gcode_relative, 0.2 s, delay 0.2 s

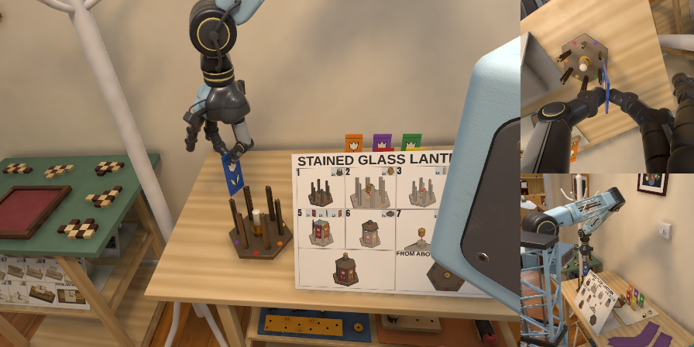R 748 14 255, 9 3 -100, 96 25 10, 0, tips 0 -12 175, 30 98 175, 0 9 177, -30 94 176. Camera 143 308 680, 69 -42 -60, -59 -79 -13

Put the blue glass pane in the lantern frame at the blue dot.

G91 G1 X-0.3 Y-0.2 Z-4.5 A-0.1 B-0.2 C0.0 S0.5
